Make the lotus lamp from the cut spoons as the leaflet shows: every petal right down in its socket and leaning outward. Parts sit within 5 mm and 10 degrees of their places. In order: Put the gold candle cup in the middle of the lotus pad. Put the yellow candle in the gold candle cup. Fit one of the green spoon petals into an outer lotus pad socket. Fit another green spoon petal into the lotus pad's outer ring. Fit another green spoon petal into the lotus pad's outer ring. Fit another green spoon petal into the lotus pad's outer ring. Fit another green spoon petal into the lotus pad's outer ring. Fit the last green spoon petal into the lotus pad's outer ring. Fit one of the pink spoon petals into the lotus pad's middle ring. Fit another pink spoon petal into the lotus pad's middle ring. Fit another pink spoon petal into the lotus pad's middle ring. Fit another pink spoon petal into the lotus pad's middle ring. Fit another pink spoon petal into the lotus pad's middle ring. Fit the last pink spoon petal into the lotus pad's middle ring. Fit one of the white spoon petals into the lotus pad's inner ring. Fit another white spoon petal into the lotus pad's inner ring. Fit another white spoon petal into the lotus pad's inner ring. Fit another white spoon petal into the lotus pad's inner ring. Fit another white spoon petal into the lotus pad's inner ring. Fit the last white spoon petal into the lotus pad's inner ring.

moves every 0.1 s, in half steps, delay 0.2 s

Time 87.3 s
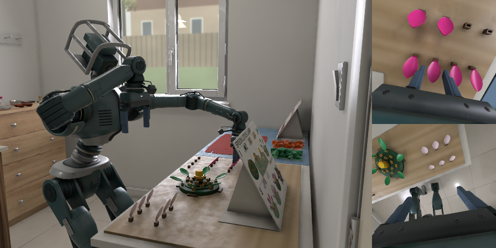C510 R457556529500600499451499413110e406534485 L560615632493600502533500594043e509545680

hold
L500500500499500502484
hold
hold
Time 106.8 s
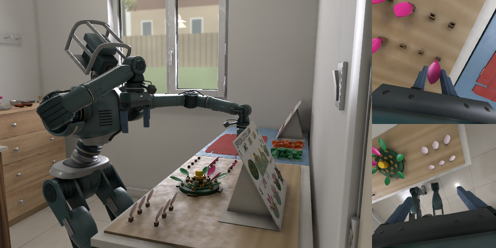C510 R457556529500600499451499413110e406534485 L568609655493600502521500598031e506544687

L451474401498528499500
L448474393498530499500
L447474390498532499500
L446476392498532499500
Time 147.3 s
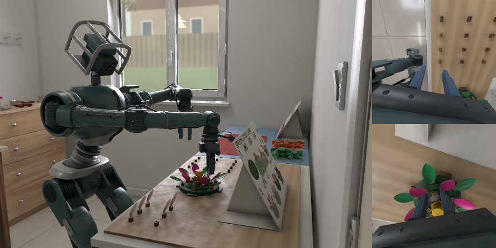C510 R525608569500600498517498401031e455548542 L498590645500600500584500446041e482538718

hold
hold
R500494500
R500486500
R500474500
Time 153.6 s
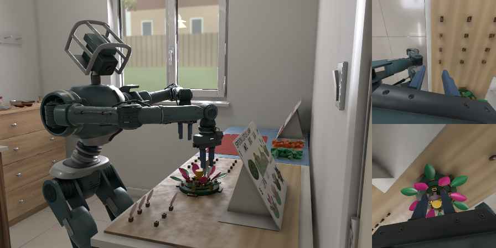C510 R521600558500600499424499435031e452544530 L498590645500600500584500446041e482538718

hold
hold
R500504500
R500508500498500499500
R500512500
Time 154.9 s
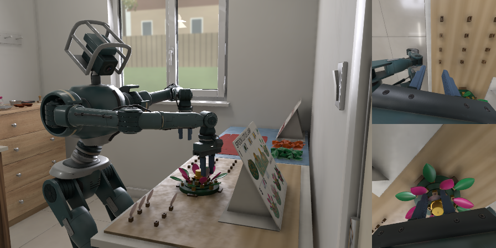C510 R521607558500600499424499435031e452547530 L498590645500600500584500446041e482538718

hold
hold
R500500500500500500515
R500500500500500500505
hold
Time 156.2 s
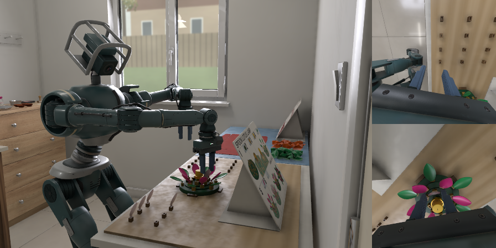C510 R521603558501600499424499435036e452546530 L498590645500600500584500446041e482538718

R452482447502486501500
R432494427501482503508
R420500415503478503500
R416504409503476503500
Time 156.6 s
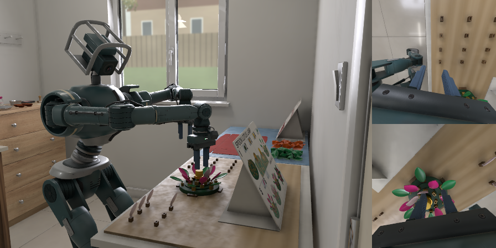C510 R513597550500600499428500431036e447542520 L498590645500600500584500446041e482538718

R414508408503476503500e418498414
R414512408503474503500
R414512408503474503500
R414512408502476505500
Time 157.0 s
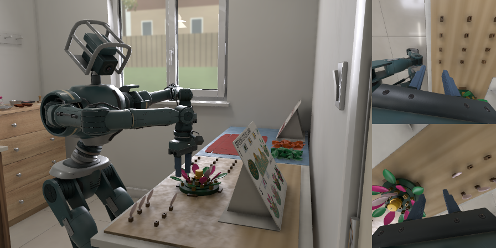C510 R494598531499600501441500419044e431542499 L498590645500600500584500446041e482538718

R412512407502476505500
R413514410500476504500
R419514413500476504500
R427514423501482503500
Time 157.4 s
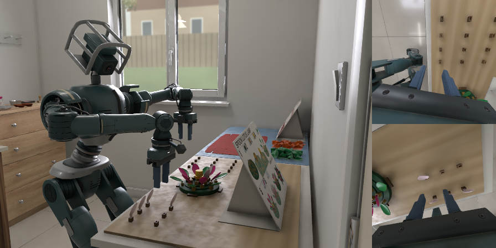C510 R476601511496600503457500410044e410543486 L498590645500600500584500446041e482538718

R441514436501488503500
R457514454
R475516473499498502500
R489512486
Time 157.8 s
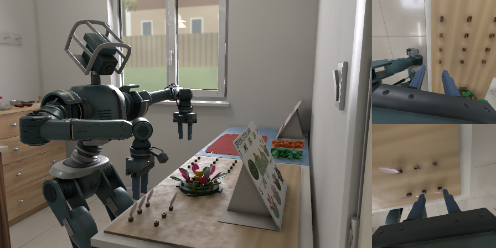C510 R461604496494600503468501405044e393545481 L498590645500600500584500446041e482538718

R496506494
hold
hold
hold
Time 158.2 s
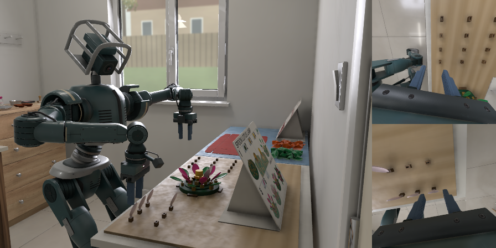C510 R459606493493600502469500405044e389546480 L498590645500600500584500446041e482538718

R500514504500502500500
R499528506499504502500e506504501
R498536505e506502501
R497532501e502508501
R497526501e500508500
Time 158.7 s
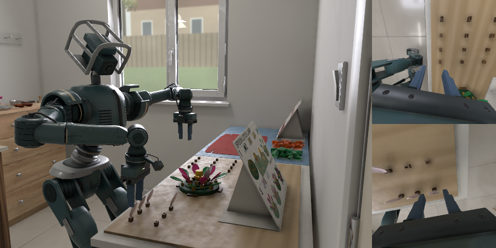C510 R459609494493600502467500406044e389547480 L498590645500600500584500446041e482538718

R498518499e500504500
Re500502500
hold
R500500500500500500483
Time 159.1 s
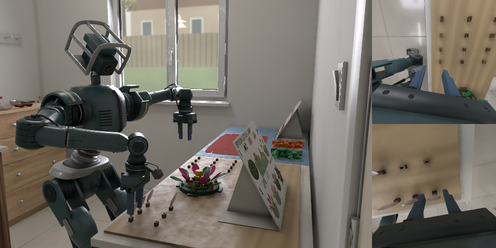C510 R458615494492600502467499406044e390548480 L498590645500600500584500446041e482538718

hold
hold
hold
hold
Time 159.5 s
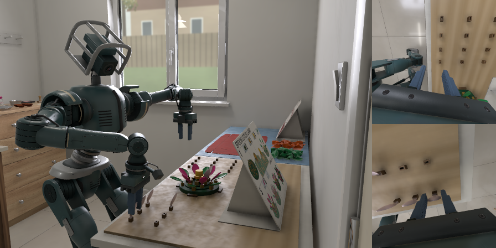C510 R458615494492600502467499406032e390548480 L498590645500600500584500446041e482538718

hold
R500500500500500500495
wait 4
R500494500
R500488500
R502478501
R502468501500502500500
R504450502500506500500
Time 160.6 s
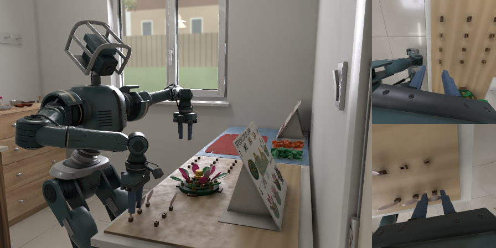C510 R458614494492600502467499406031e390547480 L498590645500600500584500446041e482538718

R506434507501514498500
R519430526501530498500
R538436546498546499500
R560452571498558499500
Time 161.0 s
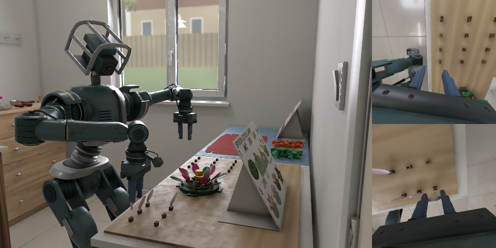C510 R459603495493600503462500408031e389544480 L498590645500600500584500446041e482538718

R573468590499566497500
R580480600499570497500
R581488603499570497500e595480541
R581494603496570498500e598480551
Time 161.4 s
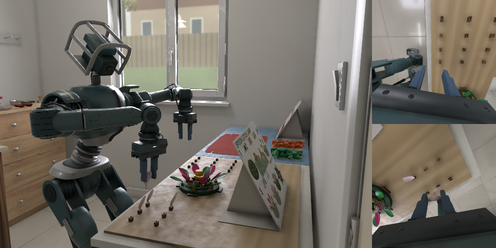C510 R471593509496600503428499430031e402540483 L498590645500600500584500446041e482538718

R580496600496570498500
R582502601496570498500
R580508600496568498500
R575514596498566499500
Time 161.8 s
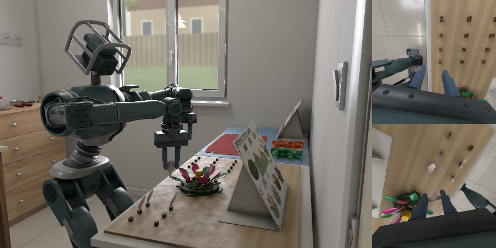C510 R488590531498600502403499475031e424537494 L498589645500600500584500446041e482538718

R567522583499560497500
R551534563499542497500
R533544539498524499500
R516544518
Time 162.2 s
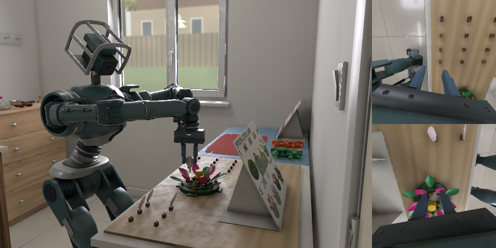C510 R503592549499600500402499518031e441537512 L498590645500600500584500446041e482538718

R505534504
R500518500501502498500
hold
R500500500500500500500
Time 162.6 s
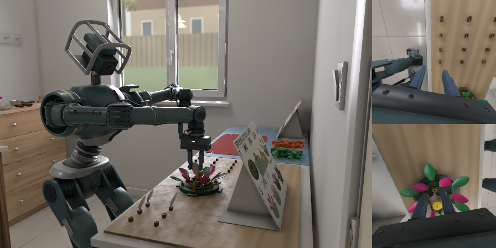C510 R509602556500600499406500533031e446542518 L498590645500600500584500446041e482538718

hold
hold
R501504498501502503500
R503506499502502505500
R502510501501502503500
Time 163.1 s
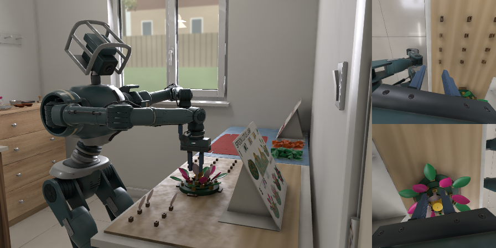C510 R509602556500600499406500534031e446542518 L498590645500600500584500446041e482538718

R500510500
R498512499
R500514500
R500514500
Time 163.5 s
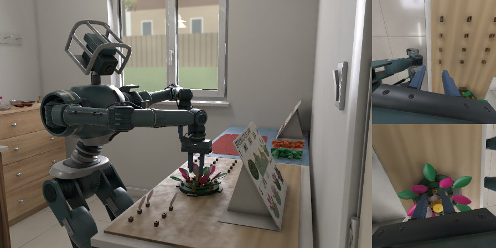C510 R509604556498600500406498535031e446543518 L498590645500600500584500446041e482538718

R500512500
R500510500
R500508500
hold
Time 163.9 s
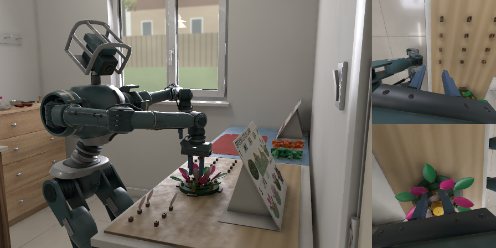C510 R509607556498600500406498535031e446545518 L498590645500600500584500446041e482538718

hold
hold
R500500500500500500515
R500500500500500500505
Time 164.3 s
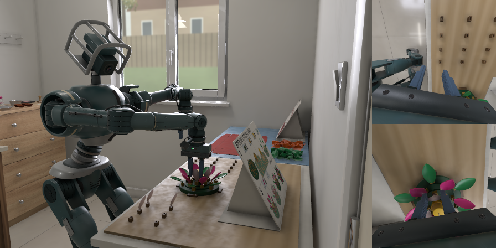C510 R509608556498600500406498535031e446545518 L498590645500600500584500446041e482538718

hold
hold
R500496500
R500490500
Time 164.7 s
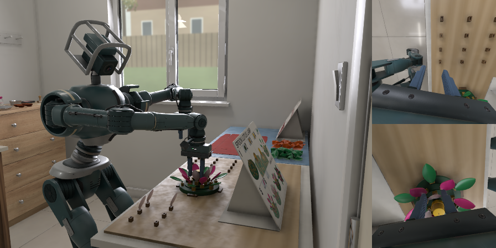C510 R509608556498600500406498535036e446545518 L498590645500600500584500446041e482538718

R500478500
R500468500
R496464494500498500500
R485468484500494500500
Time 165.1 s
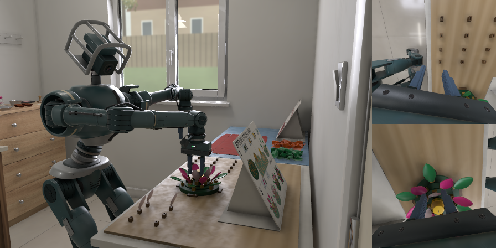C510 R509605556498600500406498535036e446544518 L498590645500600500584500446041e482538718

R468476464502474501500
R446488440503444499500
R428500421503420497508
R417506412504404500500
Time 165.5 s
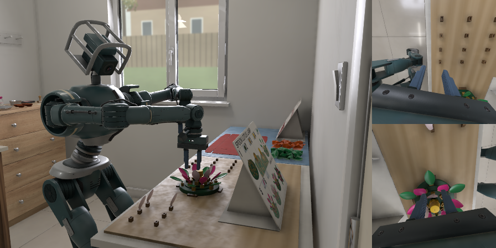C510 R504599551498600501402498522036e443541514 L498590645500600500584500446041e482538718

R414510408504396502500
R414512408504396502500e408502432
R413514406504396502500
R414514408504398502500
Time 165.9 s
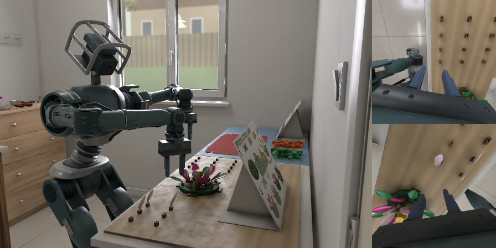C510 R487600532498600502412499452044e426542496 L498590645500600500584500446041e482538718

R423514419503416503500
R437514432500444504500
R454516451501470503500
R472518470499488502500
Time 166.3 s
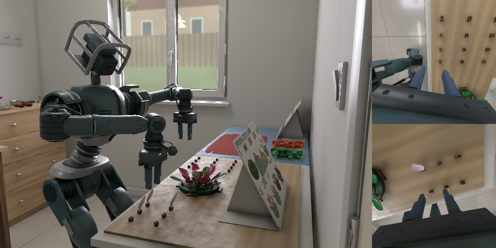C510 R469603514495600503460500408044e405543484 L498590645500600500584500446041e482538718

R487514485
hold
hold
hold
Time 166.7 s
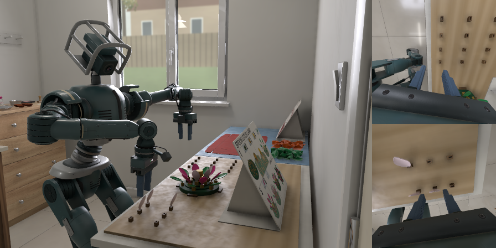C510 R464606509493600502469500405044e398545482 L498590645500600500584500446041e482538718

R501514498
R499528497
R498536499
R498534499499500502500
R497526501
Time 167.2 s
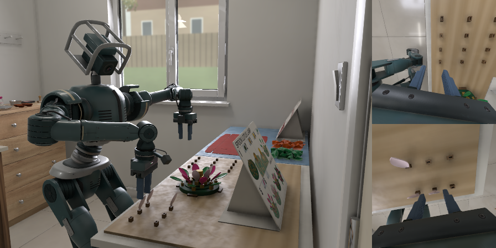C510 R464609508493600502469500405044e398546482 L498590645500600500584500446041e482538718

R499518502
hold
hold
R500500500501500498484
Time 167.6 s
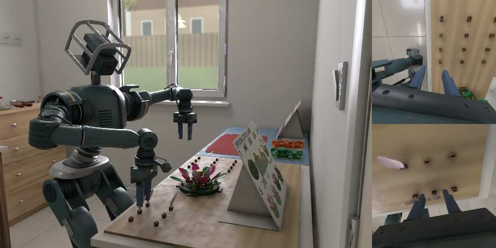C510 R463614508492600501469499405044e398548482 L498590645500600500584500446041e482538718

hold
hold
hold
hold
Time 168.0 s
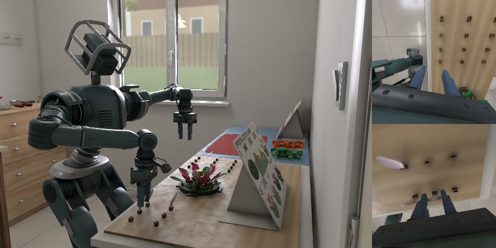C510 R463615508493600502469499405032e398548482 L498590645500600500584500446041e482538718

R500500500499500502495
hold
hold
R500494500
R501486498
